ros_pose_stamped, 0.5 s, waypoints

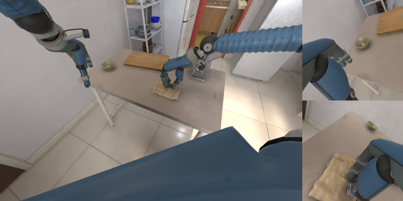R 602 -332 31, 1 1 -100, 69 72 1, 14, tips 27 55 198, 37 93 199, 7 95 199, -22 99 193. L 696 136 167, 0 0 -100, -100 0 0, 154, tips 26 17 196, 37 -167 198, 7 -168 200, -22 -169 194. Camera 93 -29 521, 63 -21 -75, -32 -95 0
right_pose: {position: {x: 0.6017, y: -0.3322, z: 0.0306}, orientation: {x: 0.373, y: 0.928, z: 0.006, w: 0.004}}
right_gripper: {position: 0.0139}
right_thumb: {thumb_x: 0.0266, thumb_y: 0.0547, thumb_z: 0.1976}
right_index: {index_x: 0.0370, index_y: 0.0935, index_z: 0.1987}
right_middle: {middle_x: 0.0070, middle_y: 0.0955, middle_z: 0.1987}
right_ring: {ring_x: -0.0223, ring_y: 0.0987, ring_z: 0.1934}
left_pose: {position: {x: 0.6964, y: 0.1359, z: 0.1674}, orientation: {x: -0.707, y: 0.707, z: 0.001, w: 0.000}}
left_gripper: {position: 0.1536}
left_thumb: {thumb_x: 0.0264, thumb_y: 0.0173, thumb_z: 0.1964}
left_index: {index_x: 0.0371, index_y: -0.1671, index_z: 0.1985}
left_middle: {middle_x: 0.0071, middle_y: -0.1677, middle_z: 0.1996}
left_ring: {ring_x: -0.0221, ring_y: -0.1685, ring_z: 0.1937}

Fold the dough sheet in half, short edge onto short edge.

right_pose: {position: {x: 0.6019, y: -0.3323, z: 0.0283}, orientation: {x: 0.373, y: 0.928, z: 0.005, w: 0.003}}
right_gripper: {position: 0.0064}
right_thumb: {thumb_x: 0.0271, thumb_y: 0.0642, thumb_z: 0.1957}
right_index: {index_x: 0.0368, index_y: 0.0911, index_z: 0.1984}
right_middle: {middle_x: 0.0071, middle_y: 0.0939, middle_z: 0.1983}
right_ring: {ring_x: -0.0223, ring_y: 0.0917, ring_z: 0.1934}
left_pose: {position: {x: 0.6969, y: 0.1355, z: 0.1671}, orientation: {x: -0.707, y: 0.707, z: 0.001, w: 0.000}}
